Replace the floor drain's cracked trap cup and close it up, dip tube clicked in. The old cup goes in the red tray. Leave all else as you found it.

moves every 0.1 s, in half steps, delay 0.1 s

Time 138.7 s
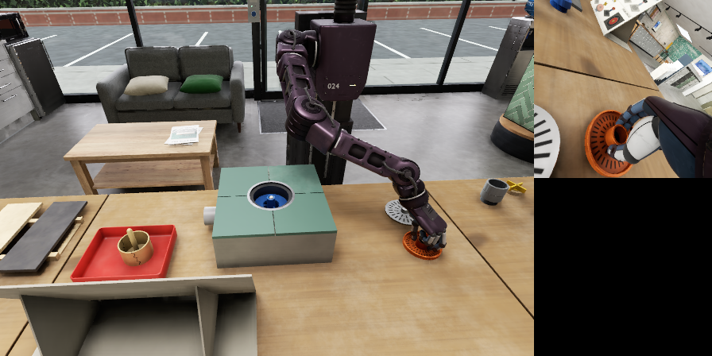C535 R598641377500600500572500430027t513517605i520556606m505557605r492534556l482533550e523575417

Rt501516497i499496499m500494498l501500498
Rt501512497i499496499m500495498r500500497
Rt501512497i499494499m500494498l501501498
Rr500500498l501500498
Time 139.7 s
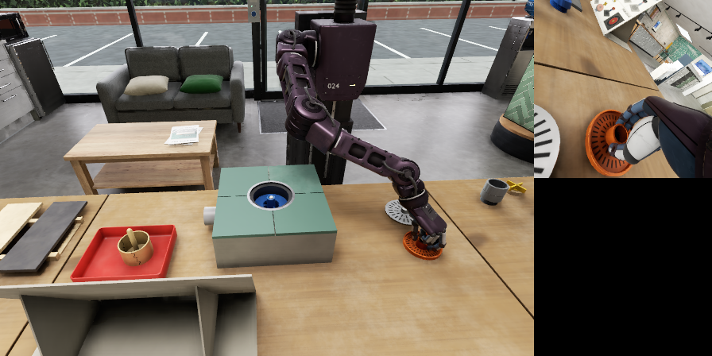C535 R598640377500600499572500430024t513520604i520557605m505557605r492534550l482533545e523574417

R501484502t501515496i499493498l500501499
R503484501m500493497l500501499
R503484501i499492498r499501499
R503484501
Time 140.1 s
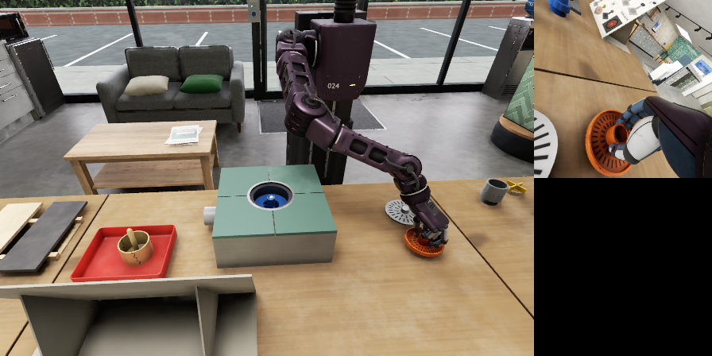C535 R598637377500600500572500430024t513520604i520557605m505557605r492535548l482534543e522572416

R501484502t501516496l500501499
R501488502r500501499
hold
Rt502517496i498491498m500492498
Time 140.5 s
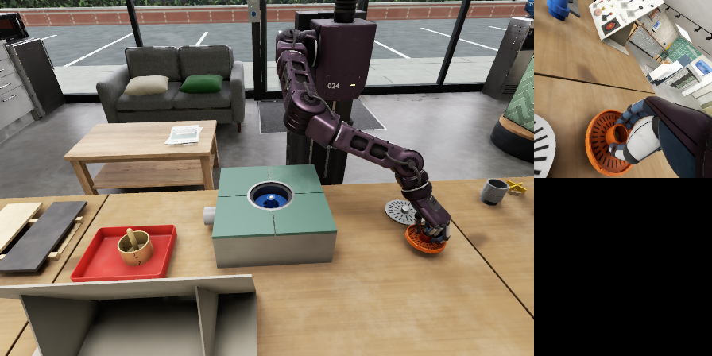C535 R598634377500600500572500430024t513521604i520557605m505557605r491536547l482535542e521570416

hold
hold
R501474502
R497448503
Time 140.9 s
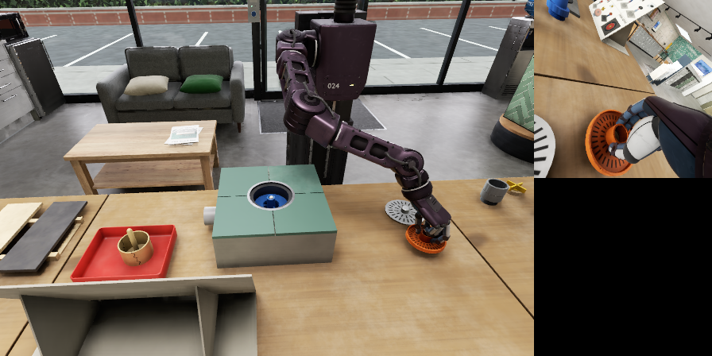C535 R598634377500600500572500430024t513521604i519557605m505557605r492536547l482535542e521570416

R496432501
R493436503
R475442507500502500500e463454493
R451450512
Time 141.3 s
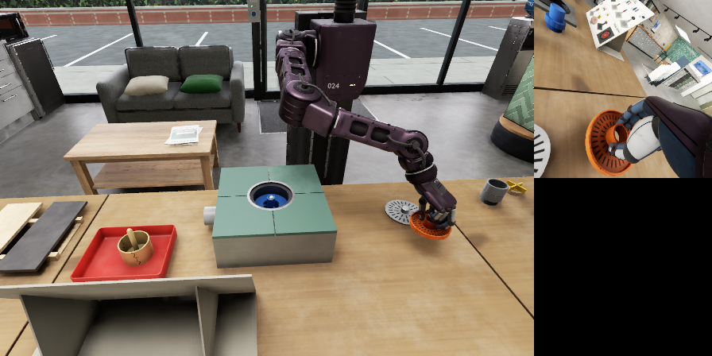C535 R597621377500600499571499430024t513521604i519557605m505557605r492536547l482535542e518564414

R435454516500504500500
R431456515502504499500
R431458515503506501500
R433460515501506502500
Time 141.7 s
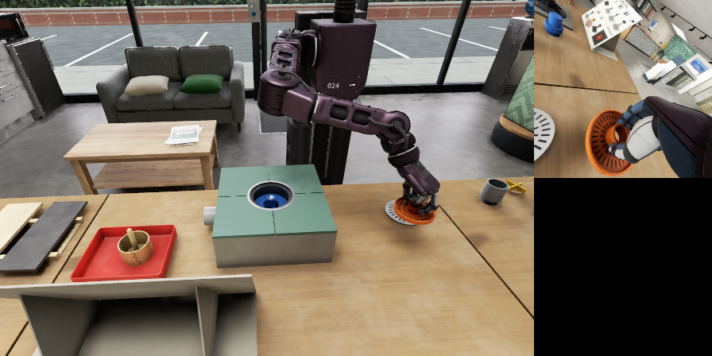C535 R583611380501600500569499428024t513521604i519557605m505557605r492536547l482535542e502556414

R426472519501506502500
R417486525500508500500e422482525
R411496525500510500500e414482532
R411496525500510500500t500516495m501492496
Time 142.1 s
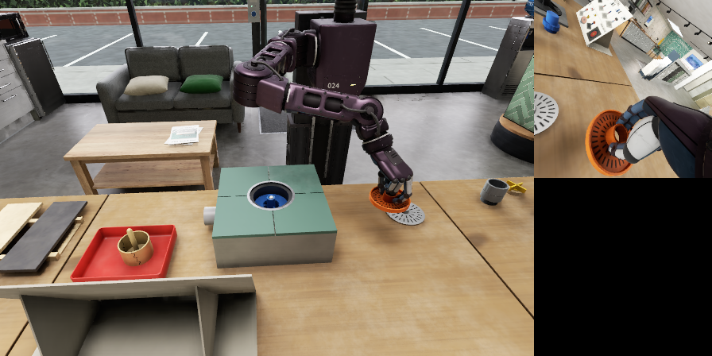C535 R566606384501600499565499424024t513521604i519557605m505557605r492536547l482535542e486553419

R410498523501508502500
R410496521503508501500
R410500521503510501500
R412500520500510500500
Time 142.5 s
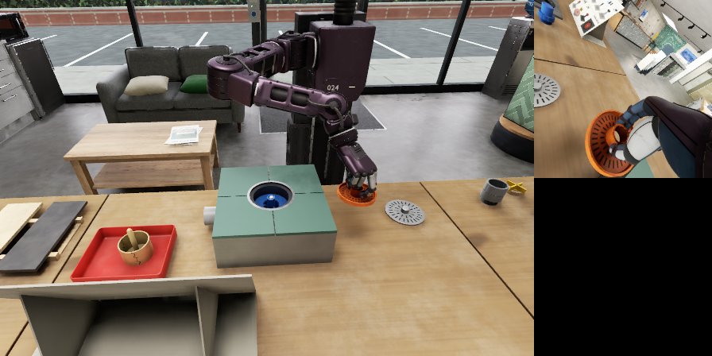C535 R548606388500600500560499420024t512520604i520557605m506557605r492536547l482535542e471552428

R414498522500510500500
R414494522501508502500t503517496m499492498e435488565
R412494522501510502500e440482567
R412496522501510502500
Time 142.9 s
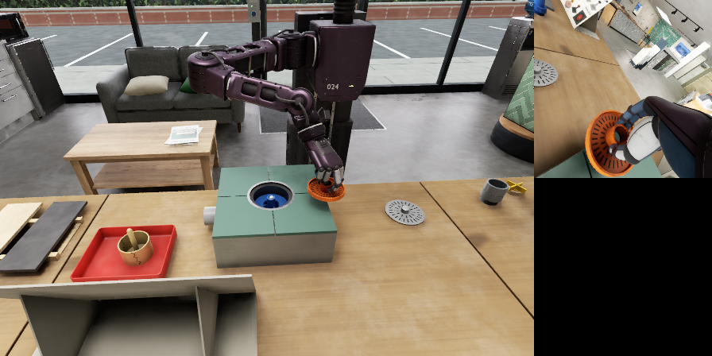C535 R532604391500600499556499417024t512520604i520557605m505557605r492536547l482535542e460552438

R412500520500510500500
R415498519500508500500
R431502515500508500500
R449506513501506502500
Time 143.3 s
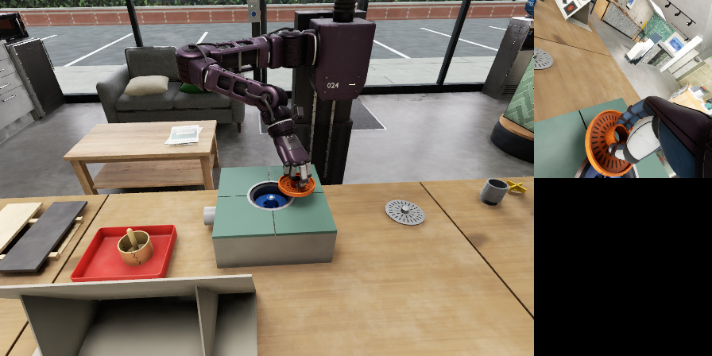C535 R513604395501600499549499413024t513520604i519557605m505556605r492536547l482535542e448550455

R457510510501506502500
R457512510
R457512510500504500500
R461512510500504500500
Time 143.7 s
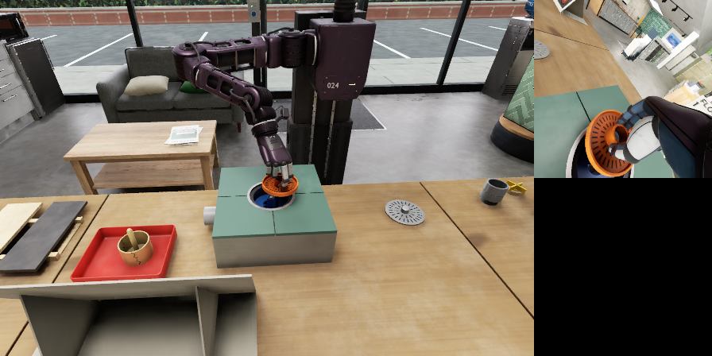C535 R504606397500600499547499412024t513520604i519557605m505556605r492536547l482535542e445550463

R475516507
R491520504501502502500
R502522499
R504522499
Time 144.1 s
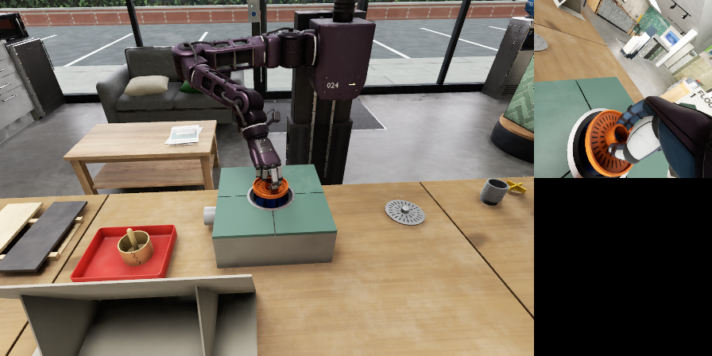C535 R501609398500600499545500411024t513520604i519557605m505556605r492536547l482535542e444551465

R502522499
R501520502
R501514502
hold
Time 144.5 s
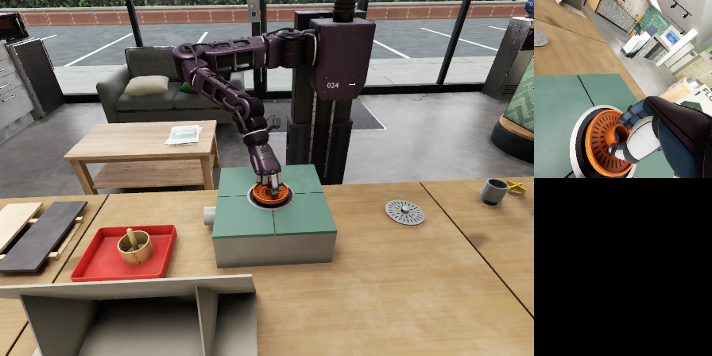C535 R501613398500600500545500411024t513520604i519557605m505556605r492536547l482535542e444552464

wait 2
R503504501
R503506501
R504506500
R504506499
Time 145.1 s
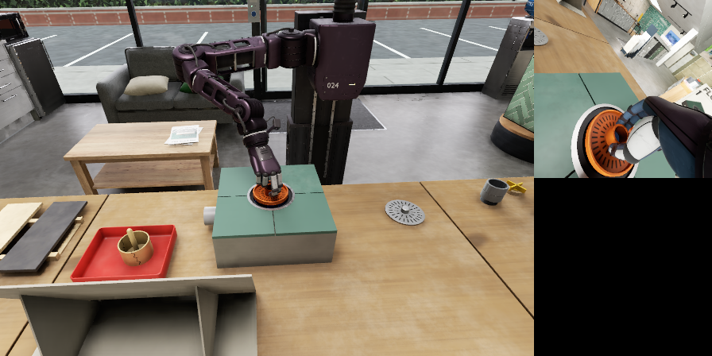C535 R501613398500600500545500411024t513520604i519557605m505556605r492536547l482535542e444552464

R504506499
R503508501
R503508501
R503508501
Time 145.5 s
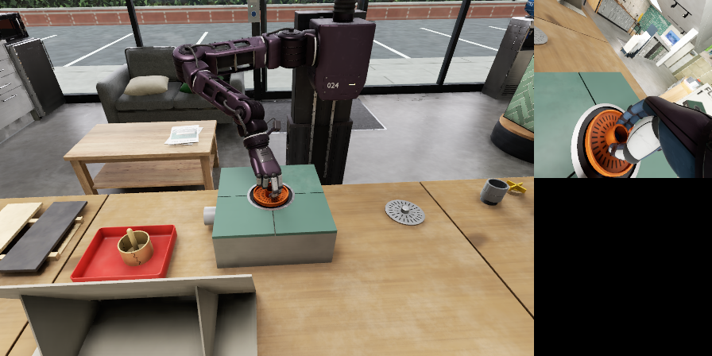C535 R501615397500600500545500411024t513520604i519557605m505556605r492536547l482535542e445553464

R503508501
R503508501
R503508501
R503508501
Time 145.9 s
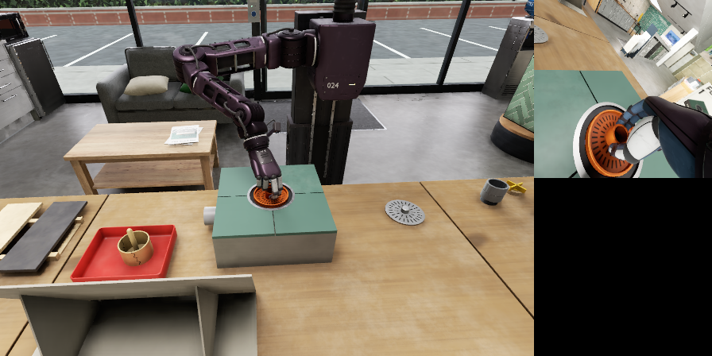C535 R501616397500600500545500411024t513520604i519557605m505556605r492536547l482535542e445553463

R503508501
R503508501
hold
hold
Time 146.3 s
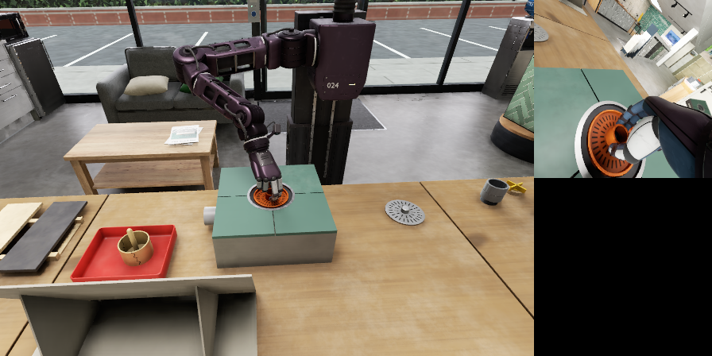C535 R501617398500600500545500411024t513520604i519557605m505556605r492536547l482535542e445553463

hold
R503504501
R503508501
R503512501
R502512499
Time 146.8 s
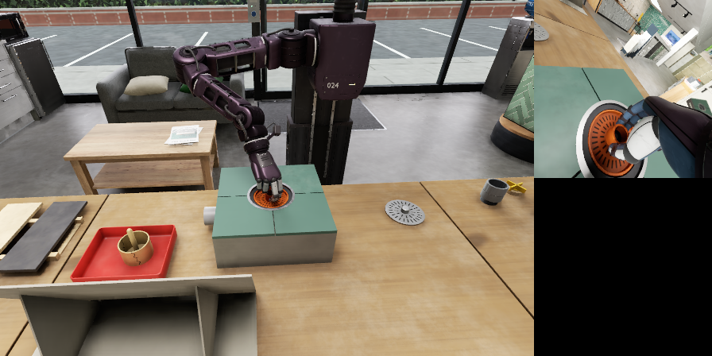C535 R501618398500600499545500411024t513520604i519557605m505556605r492536547l482535542e445553463

R502512499
R503510501
R503510501
R503510501
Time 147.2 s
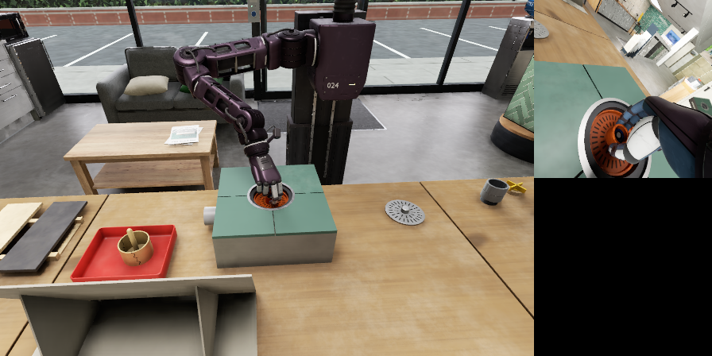C535 R501620397500600500545500411024t513520604i519557605m505556605r492536547l482535542e445554462

R502510499
hold
R503506501
R503506501
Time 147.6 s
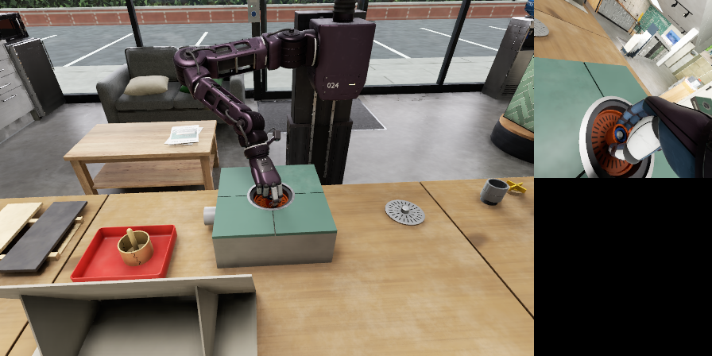C535 R501621397500600500545500411024t513520604i519557605m505556605r492536547l482535542e445555462

Rt501517495
hold
hold
R503504501
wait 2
Rt501513497i499493498m501494498
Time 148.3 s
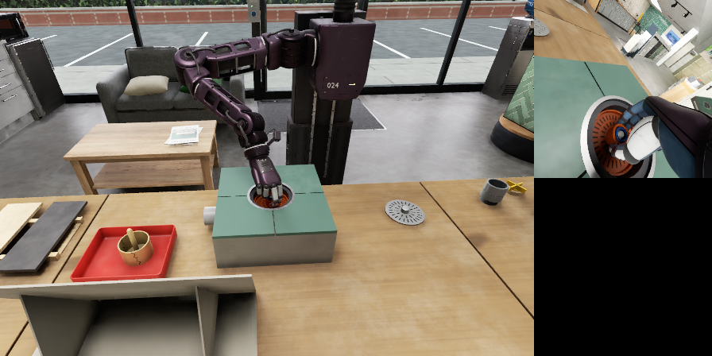C535 R501622397500600499545500411024t512520604i519557605m505557605r492536547l482535542e445555462

Rt500504499i500498499m500498499
Rt500499500i500501500m500501500
Rt500497500i500503500m499503500
Rt500495500i500505500m500505500
R502504499t500492500i500509500m500510500r500500503l500499503
Rt500494500i500507500m501507500r500499503
Rt500497500i500504500r500498506l500498505
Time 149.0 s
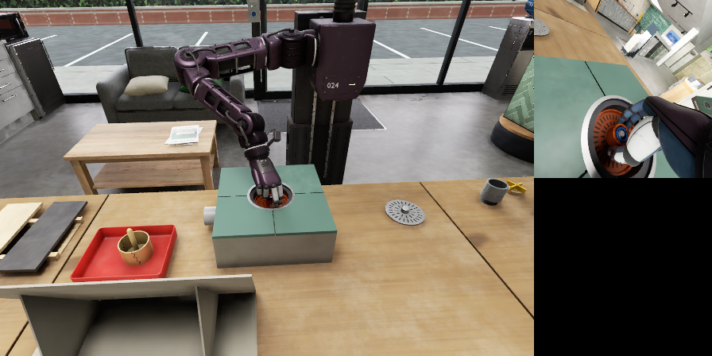C535 R501622397500600500545500411039t512513604i520564605m505565605r492536548l482534544e446555462

Rr500499503l500499502
R503502501r500500503
R503500501m500502500r500500502l501500501
R503486501
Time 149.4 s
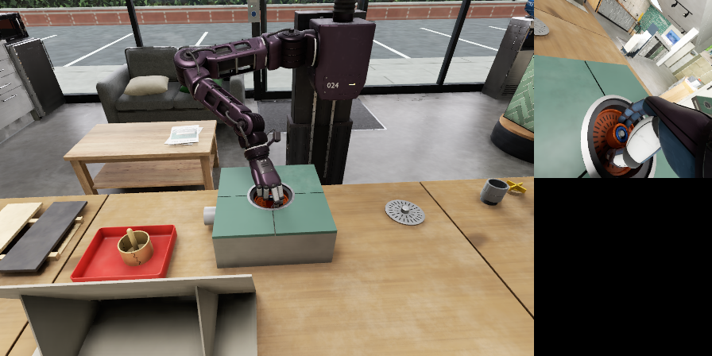C535 R501622397500600499545500411042t512512604i520567605m505566605r492534552l481533547e446555462

R503472501t501500500m500502500r500500502
R503464503l500500501
R504462505t500499500i500501500r500500501l500500501
R505462502t500499500l500500501
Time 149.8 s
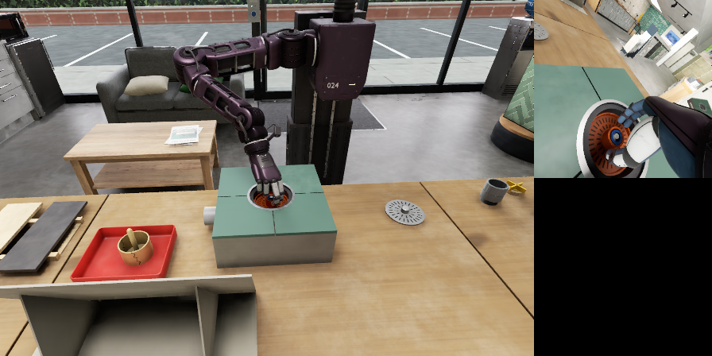C535 R501616398500600499545500411043t513512604i520567605m505568605r492534555l482533548e445553464

R505464502l500500502
R503478501
hold
hold
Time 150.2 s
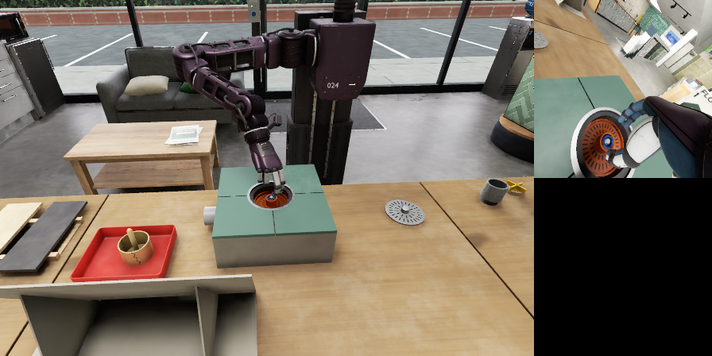C535 R501610398500600499545500411044t513511604i520567605m505568605r492534555l482533550e444552465

hold
R529494502500498500500m500499500
R555486505500496500500t500502500i500499500e510492469
R575478506500494500500t500501500
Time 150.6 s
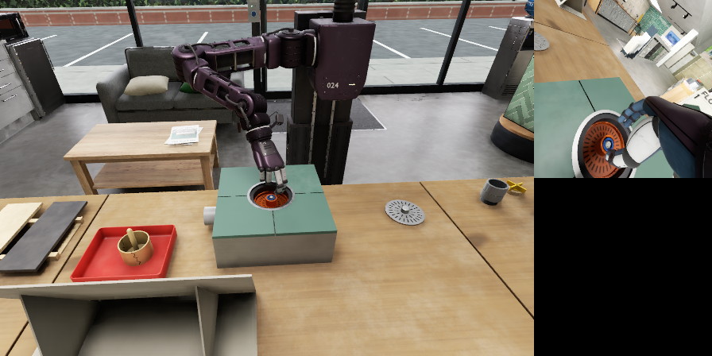C535 R506609398500600500546500411044t513511604i520567605m505567605r492534555l482533550e445552462

R575478506500492500500t500502500
R572482509500492500500t500500501
R572486509500492500500t500501500
R581494510500492500500t500499500
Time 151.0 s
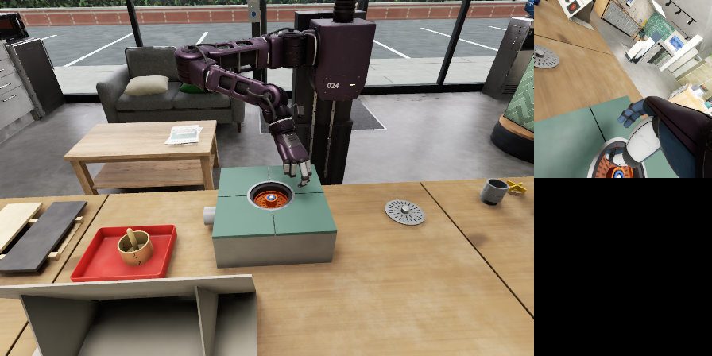C535 R520605400500600499551500414042t513512605i520567605m505567605r492534555l482533550e450551452

R592504512500492500500t500500499m500499500
R599508512500490500500e554502426
R600508511500490500500e562500426
R602508511500490500500e571506426
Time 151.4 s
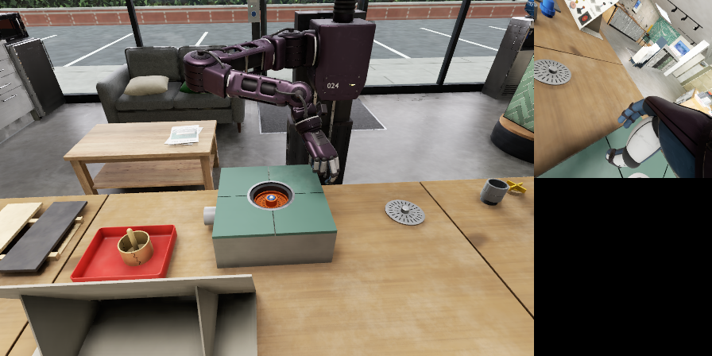C535 R539605402499600500556500417042t513512604i520567605m505566605r492534555l482533550e461552437

R604510510499490498500t500501500e578510430
R602512511499490498500i500499500
R601512513500490500500
R599510514500490500500
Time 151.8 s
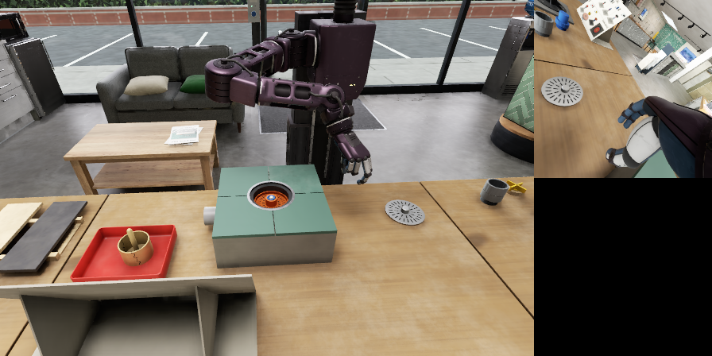C535 R556607404500600500561500421041t513513604i520566605m505566605r492534555l482533550e473554427

R601510513500490500500t500501500
R599510514499490498500m500499500e588508462
R598514517499490498500e591506468
R585524515500492500500
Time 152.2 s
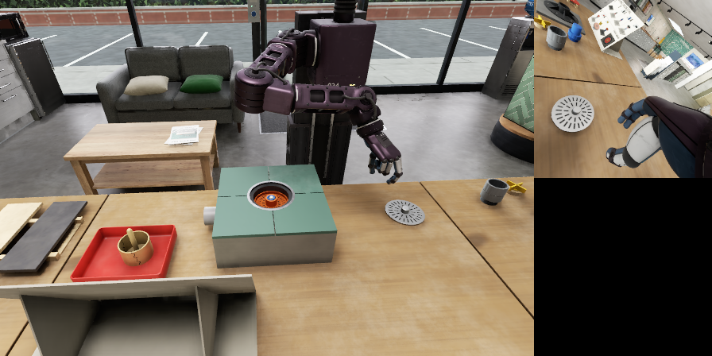C535 R576609406500600500566500425040t513513604i520566605m505566605r492534555l482533550e491557418

R573538513500494500500
R564546510499494498500
R561548509499494498500
R560546507498494501500
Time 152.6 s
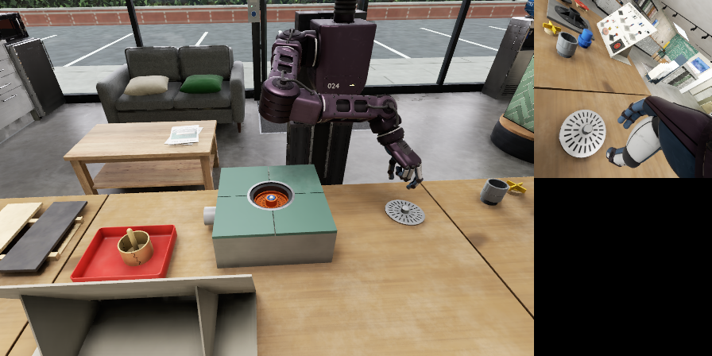C535 R592617409500600500570500429039t513514604i520566605m505565605r492534555l482533550e509564415

R558544506498496501500
R539542507
R515540505e515518505
R501538504e504516505
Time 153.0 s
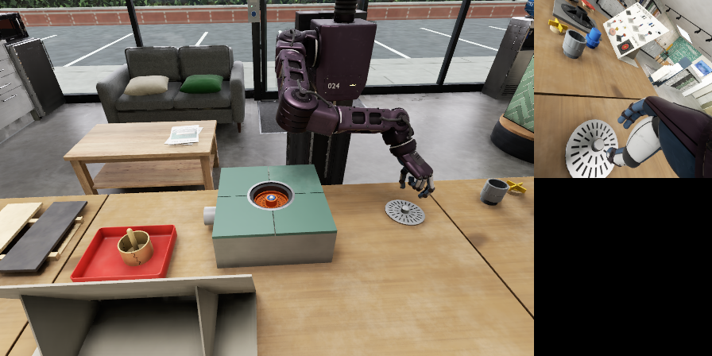C535 R600625410500600500571500430039t513514604i520566605m505565605r492534555l482533550e517569415

R499538503e502518506
R501538504e500516504
R501534502e500514504
R501522502
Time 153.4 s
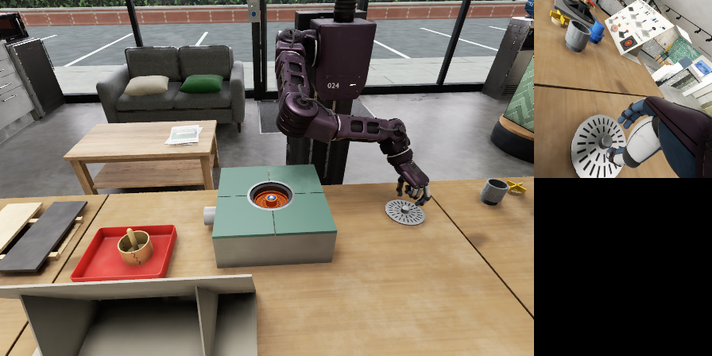C535 R600633410500600500571500430039t513514604i520566605m505565605r492534555l482533550e517573417

hold
hold
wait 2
R503512501t500501500
R503522501
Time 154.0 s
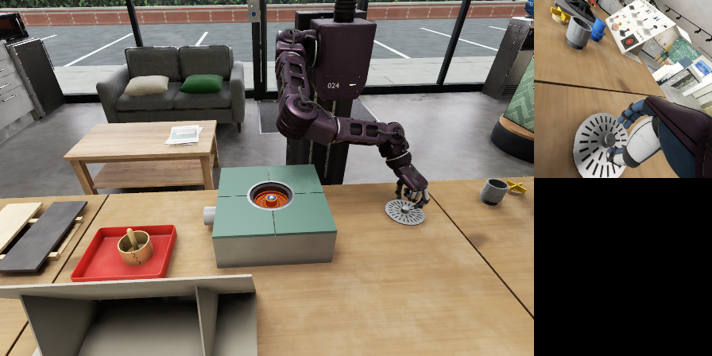C535 R600634410500600500571500430039t513514604i520566605m505565605r492534555l482533550e517574417

R501528502t500505500i500497500m500498500l500500499
R501524502t500501500l501500500
R501520502t500506500i500497500m500497500l500500499
R503516501t500499500i501500500m500500501l501500500
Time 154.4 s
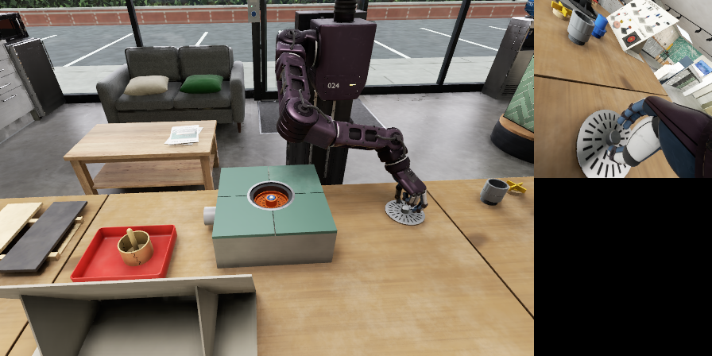C535 R600638410500600500571500430034t513516604i520563605m505564605r492534555l482533550e518577418

R502512499t500504500i500498500m500498500
R502512499t500498500i500499500m500499500
hold
hold
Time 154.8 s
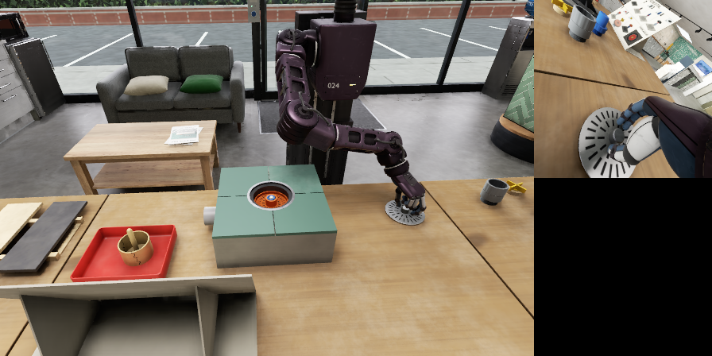C535 R600641410500600500571500430031t513518604i520562605m505562605r492534555l483533550e518579419

hold
Rt500504500i500495500m500495500
hold
R501502502i500495500m500495500
Rt500503500i500495500m500495500
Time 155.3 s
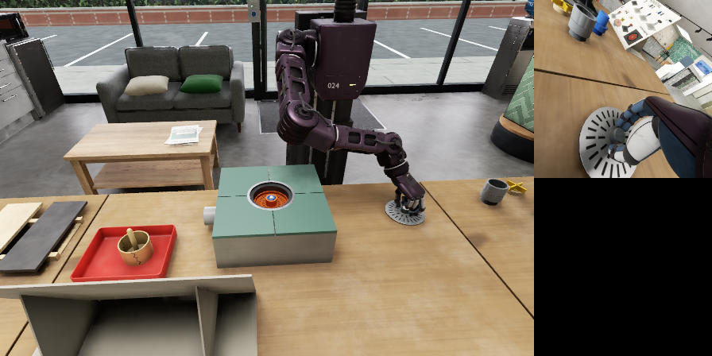C535 R600641410500600500571500430027t513519604i520558605m505558605r492534555l483533550e518579419

Rt500503500i500495500m500495500
Rt500503500i500495500m500495500
Rt500504500i500495500m500494500
Ri500500499m500500499
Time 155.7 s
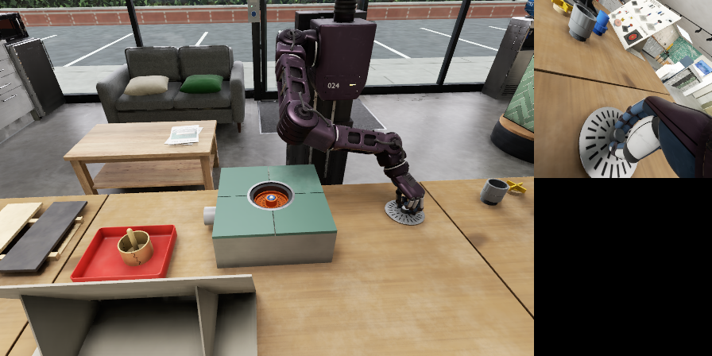C535 R600641410500600500571500430017t513522604i520552606m505552606r492534555l483533550e518579419

Rt500507499i499496499m500496498
Rt501515495i499492497m500493496r500500498l500500498
Rt502522492i498488496m499489495
Rr500500498l500500498
Ri498488496m499489495r500500498l500500498
Rr500500498
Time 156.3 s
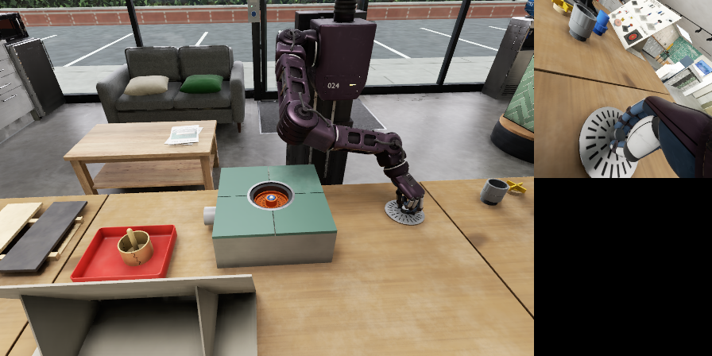C535 R600641410500600500571500430014t513525604i520551605m504551605r492534552l482533547e518579419

Rr500500498l500500498
hold
Rm500489496r500500498l500501498
hold
R501498502
R501496502r500501498l500501498
R501492502
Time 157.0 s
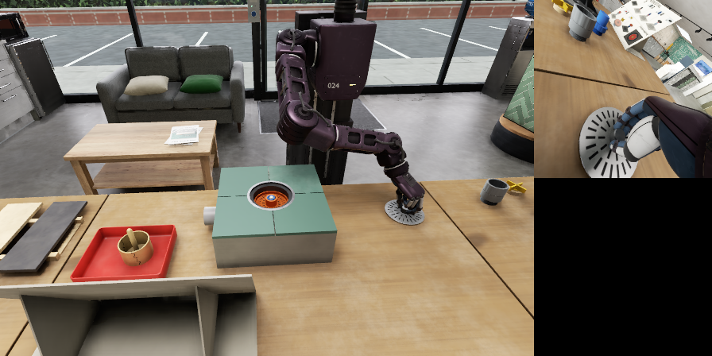C535 R600640410500600500571500430014t513524604i521551605m504551605r492534549l482534544e518579419

R501492502
R503490501
R503490501i497489496r500501499
R503484501
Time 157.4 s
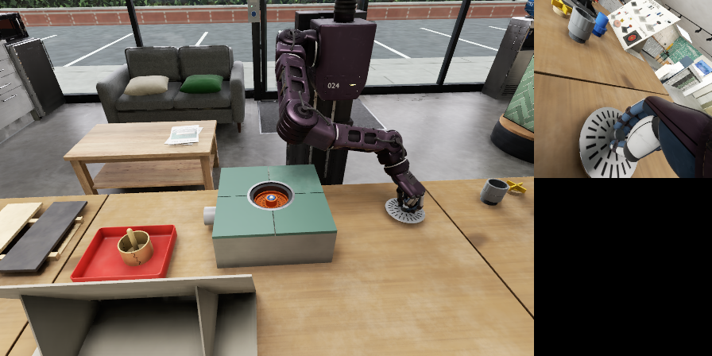C535 R600639410500600500571500430014t513524604i521551605m504551605r492535548l482535543e518578418

R501478502
R501474502
R499476503
R499484503
